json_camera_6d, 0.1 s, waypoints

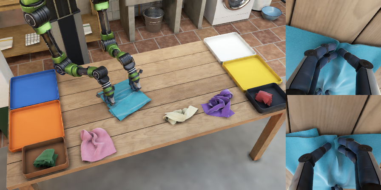R -221 53 1803, 2 68 73, -62 -56 54, 14, tips 0 -13 146, 12 18 146, -12 17 147. L -56 -45 1887, 4 70 71, 69 50 -53, 2, tips 0 20 144, 12 -2 146, -12 3 145. Base. Camera 1393, 0 -67 -74
{"right": {"position": [-0.221, 0.053, 1.803], "rotation": [-0.783, 0.466, -0.412, -0.621, -0.565, 0.543], "gripper": 0.014, "thumb": [0.000, -0.013, 0.146], "index": [0.012, 0.018, 0.146], "middle": [-0.012, 0.017, 0.147]}, "left": {"position": [-0.056, -0.045, 1.887], "rotation": [0.723, -0.516, 0.460, 0.690, 0.496, -0.527], "gripper": 0.002, "thumb": [0.000, 0.020, 0.144], "index": [0.012, -0.002, 0.146], "middle": [-0.012, 0.003, 0.145]}, "base": [0.000, 0.000, 0.000]}

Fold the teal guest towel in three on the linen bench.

{"right": {"position": [-0.221, 0.055, 1.806], "rotation": [-0.783, 0.466, -0.412, -0.621, -0.565, 0.543], "gripper": 0.000, "thumb": [0.000, -0.008, 0.145], "index": [0.012, 0.013, 0.146], "middle": [-0.012, 0.011, 0.147]}, "left": {"position": [-0.056, -0.044, 1.889], "rotation": [0.723, -0.515, 0.459, 0.689, 0.504, -0.521], "gripper": 0.000, "thumb": [0.000, 0.015, 0.143], "index": [0.012, 0.002, 0.144], "middle": [-0.012, 0.005, 0.144]}, "base": [0.000, 0.000, 0.000]}
